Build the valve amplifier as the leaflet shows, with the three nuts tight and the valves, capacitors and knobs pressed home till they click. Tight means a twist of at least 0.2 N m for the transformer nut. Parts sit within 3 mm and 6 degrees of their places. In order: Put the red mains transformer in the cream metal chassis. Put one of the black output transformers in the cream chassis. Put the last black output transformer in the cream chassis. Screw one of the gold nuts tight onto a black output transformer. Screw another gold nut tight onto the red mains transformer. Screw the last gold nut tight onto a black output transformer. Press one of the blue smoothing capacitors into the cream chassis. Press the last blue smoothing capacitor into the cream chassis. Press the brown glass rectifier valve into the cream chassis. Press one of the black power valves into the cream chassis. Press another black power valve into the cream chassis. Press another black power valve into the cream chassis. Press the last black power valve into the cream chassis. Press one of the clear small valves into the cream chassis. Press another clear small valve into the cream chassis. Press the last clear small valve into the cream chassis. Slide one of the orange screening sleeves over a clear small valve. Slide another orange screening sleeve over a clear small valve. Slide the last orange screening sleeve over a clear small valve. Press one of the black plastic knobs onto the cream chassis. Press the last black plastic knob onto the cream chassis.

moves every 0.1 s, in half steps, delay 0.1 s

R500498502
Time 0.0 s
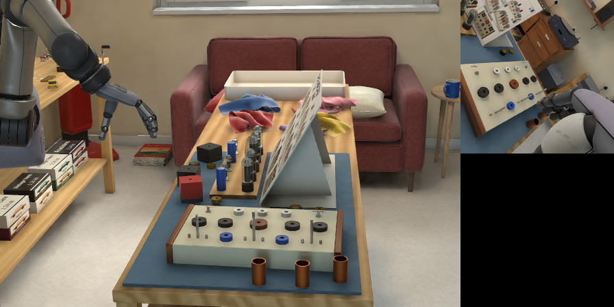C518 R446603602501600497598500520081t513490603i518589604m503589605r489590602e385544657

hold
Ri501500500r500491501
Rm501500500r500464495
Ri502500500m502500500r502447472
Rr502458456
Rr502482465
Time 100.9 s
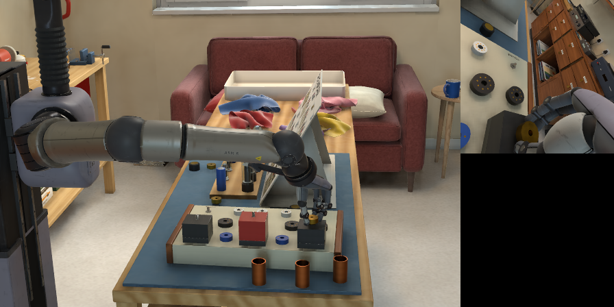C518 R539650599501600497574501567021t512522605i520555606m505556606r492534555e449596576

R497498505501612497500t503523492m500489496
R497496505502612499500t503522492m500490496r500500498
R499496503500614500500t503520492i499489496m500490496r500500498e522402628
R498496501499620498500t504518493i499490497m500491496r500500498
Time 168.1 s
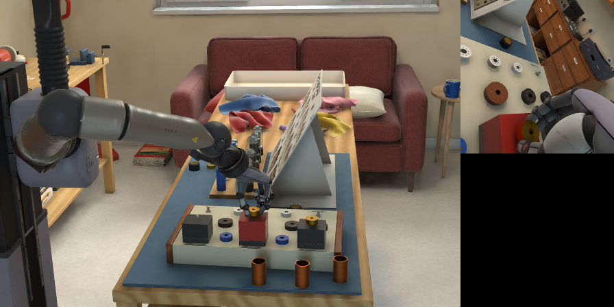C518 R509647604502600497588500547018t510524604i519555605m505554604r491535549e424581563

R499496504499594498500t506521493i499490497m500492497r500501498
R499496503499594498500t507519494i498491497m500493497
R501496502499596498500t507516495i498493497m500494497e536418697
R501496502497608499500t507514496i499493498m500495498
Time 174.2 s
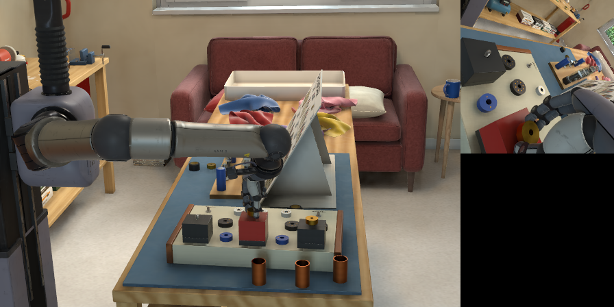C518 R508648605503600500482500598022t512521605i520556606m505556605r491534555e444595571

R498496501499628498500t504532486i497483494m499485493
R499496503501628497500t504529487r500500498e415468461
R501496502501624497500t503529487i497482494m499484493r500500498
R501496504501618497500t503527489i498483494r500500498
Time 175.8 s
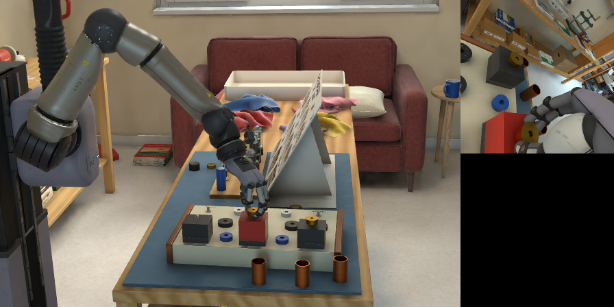C518 R508647603498600498555499416020t512522604i520554605m505555605r491536547e436553619

R498496501500628500500t502521493i499490497m500492497e561554530
R498496501500628500500
R498498501500628500500i498491497
R498498501500628500500t504519494e564574491
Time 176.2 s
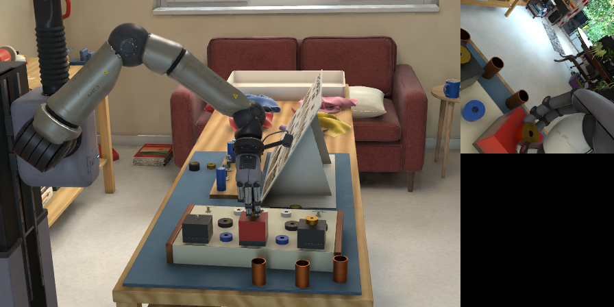C518 R507647604497600500481499402018t511523604i521553605m505555605r491536547e446562626

R498498501500628500500
R496496501500612500500t504517495i498492497m500493497
R497496503500572500500
hold
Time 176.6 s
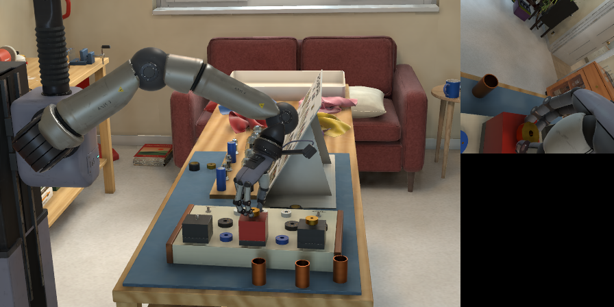C518 R507647604498600501421499439019t512523604i520554605m505555605r491536547e456574624

Rt503512497i499493498m501495498
hold
Rt502513496
hold
Rt501511497i498494498
R498496501t500505499i499497499m500498499
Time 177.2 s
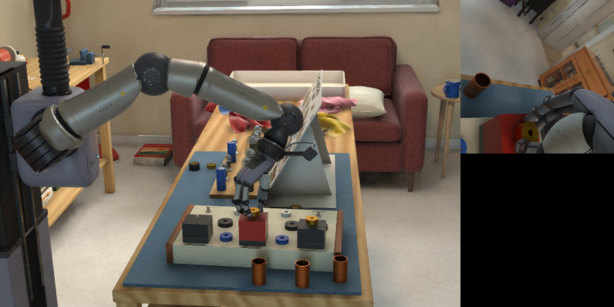C518 R507647605498600502417499445019t513523604i520555605m506556605r491536547e458576623

R498496501500496500500t500499500i500501500m500501500
R498496501500464500500t500498500i500502500m500502500
R498498501500422500500t501497500i500503500m500503500
R499498503500388500500t501496500i500504500m500504500
R497498503500376500500t500495500i500506500m500504500r500499503
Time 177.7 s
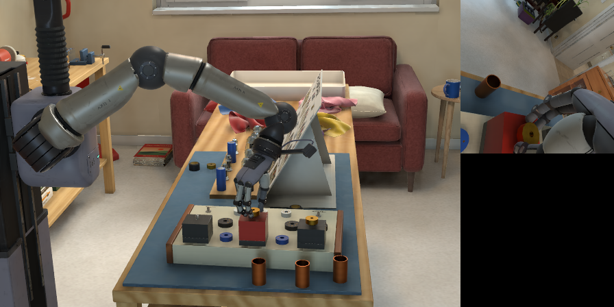C518 R507647604497600501434499425025t513520604i520557605m506559605r491536547e456573624

R497498503500372500500m500503500r500498505e436430511
R499498503498372501500r500498506
R499498503500372500500
R499498503500372500500r500500503e439446470
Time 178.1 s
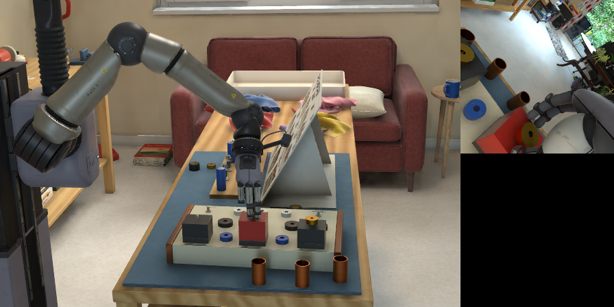C518 R507647603497600499505499400034t513516604i520562605m506562605r491534553e445561627

R499498503500372500500
R497500503500372500500
R497498503500374500500r500500501e458472430
R497498503501374502500
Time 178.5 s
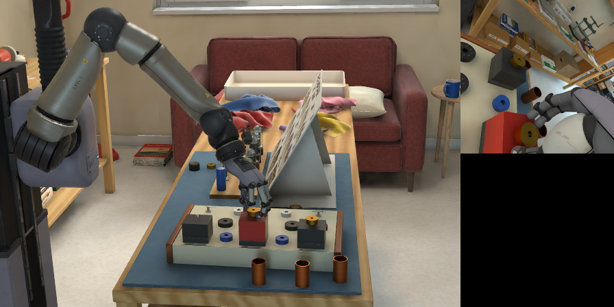C518 R508647603498600496573499432034t513516604i520563605m506562605r491534555e435553622

R499498503503382501500
R499500503502392499500
R501500502502400499500
R501500502500404500500
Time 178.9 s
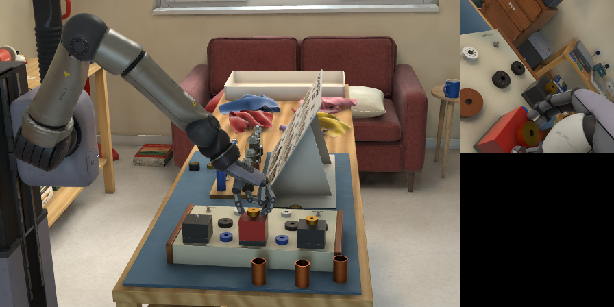C518 R508647604500600496600500495034t513516604i520563605m506562605r491534555e429553599

R499498498500406500500e466656311
R499498496500402500500
R499496496500398500500
R499498498500390500500
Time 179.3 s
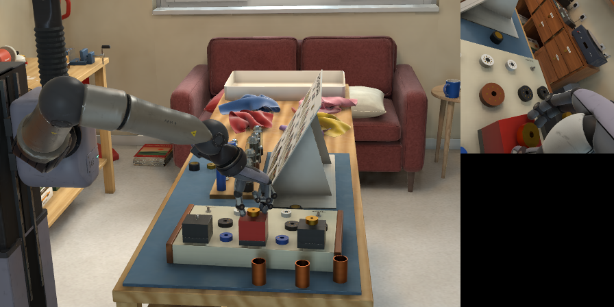C518 R509647604501600497587501550034t513516604i520563605m506562605r491534555e424576566

R500498500501382497500
R501498502502376499500
R499498503502372499500
R499498504502370499500
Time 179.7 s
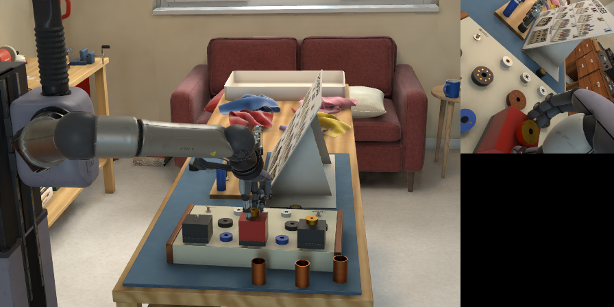C518 R509647604502600498535501594034t513516604i520563605m506562605r491534555e430591562

R499498504502370499500
R499498504502380499500
R499498504500418500500
R497500505500458500500
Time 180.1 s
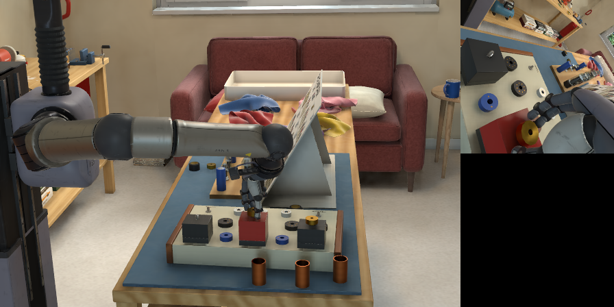C518 R508647605503600502462499593034t513516604i520563605m506562605r491534555e445595572

R496500501
hold
R498498501
Rt500505500i499495500m500495500
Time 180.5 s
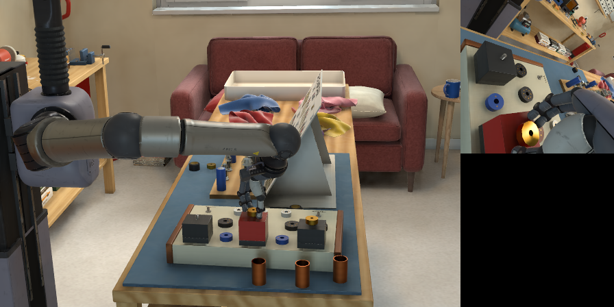C518 R508647605503600503452499588034t513516604i520563605m506562605r491534555e449596576

R499498503498502501500
Rt500505500i500495500m500495500
Rt500504500i500495500m500495500
R498496501500512500500t500504500i500496500e487504487
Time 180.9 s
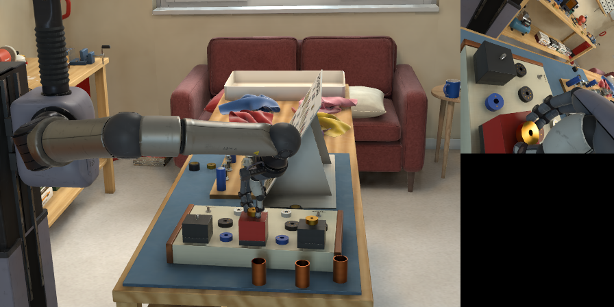C518 R508647605502600502453500588024t513521604i520557605m506557605r491534555e449595576

R498496501499550498500t500501500i500499500m500499500
R497498499499590498500t501514496i499493498m499494497r500500499
R497498499499616498500t503527489i498487495m499488494r500500497
R496498501499626498500t504530487i498484494m499486493
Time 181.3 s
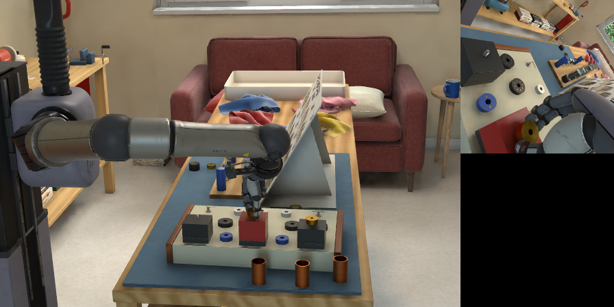C518 R508647605503600500484501599019t512524604i520556605m505555605r491534555e444595571

R497496503501628497500t505527488e408476446
R497496505501628497500i497483494m500485494r500500498
R497496505503624497500t505526489m500486494r500500498
R497496505503618497500t505523491i497485495m500488495r500500498
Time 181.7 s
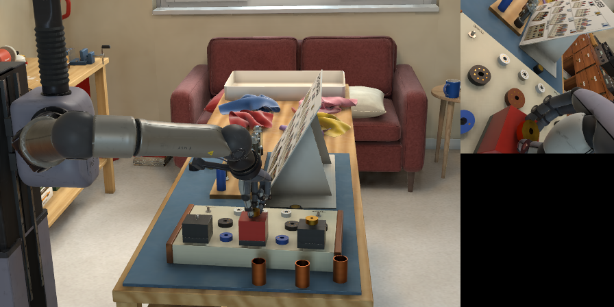C518 R509648604503600497556501583017t511525604i520555605m505555604r491534552e429590562

R498496507501608497500t505521492i499488496m499490496r500500498
R499496504501600497500t505519494i499489497m499491497r500501498
R499498504499594498500t505518494r500501498
R499498503499592498500t505517495i498491498m500492498r500501498
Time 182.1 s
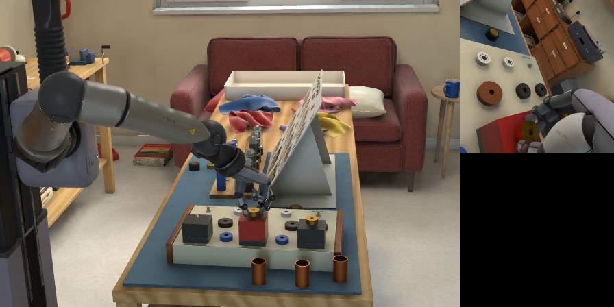C518 R509648604502600496595500533018t511524604i520555605m505554605r491535549e424574568

R499498503499592498500t505516496m500494498
R499498503499596498500t505514496i499492498r500501499
R499498503499608498500t504513497i499492498m500495498r500501499
R501498502499618498500t504511497i499493498e533492624
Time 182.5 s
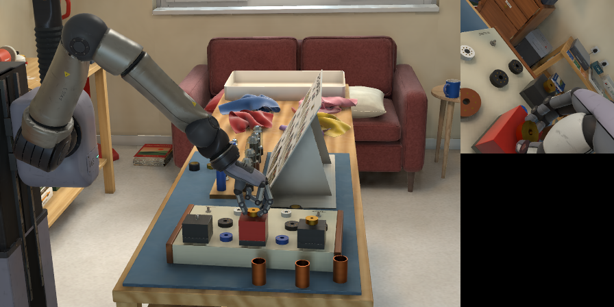C518 R508647603500600496598499478018t512524604i520555606m505554605r491536547e429553600

R501498502499626498500
R501498502499628498500m500496498
R501498502498630501500t503513497e553534558
R501498502498630501500t503515496i499492498m500496499
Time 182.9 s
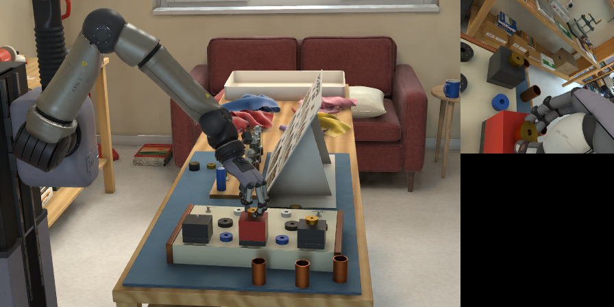C518 R507647603498600497557499418019t513523604i520555605m505553605r491536547e435553618

R501498502500630500500t503516495m500495498
R501498502499628498500e564562521
R501498502500628500500t504515496m500496499
R500498500500628500500t504514496i498493498
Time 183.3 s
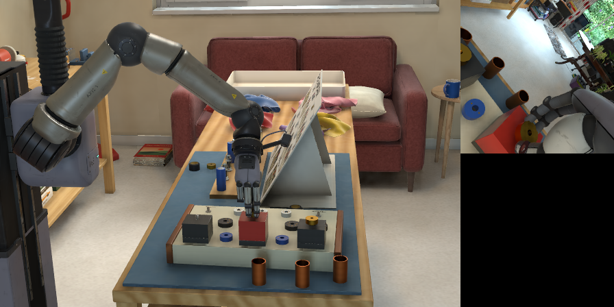C518 R507647604497600499484499401018t512523604i520554606m505553605r491536547e446561625

R500498500500630500500m500496499
R500498500498616501500t504513497i499494498m500497499
R500498500498578501500t504512497
hold
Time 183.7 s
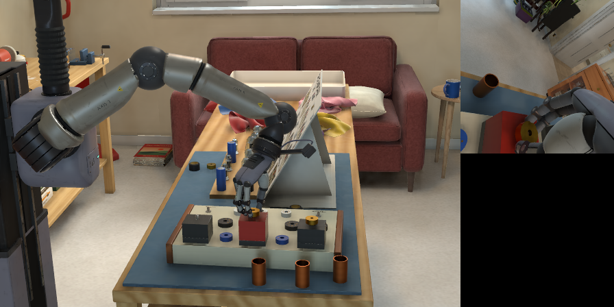C518 R507647604498600501422499437019t512523604i520555605m505554605r491536547e456574624

R500496500500512500500
Rt504513496m500496498
hold
Rt505514496i498492498
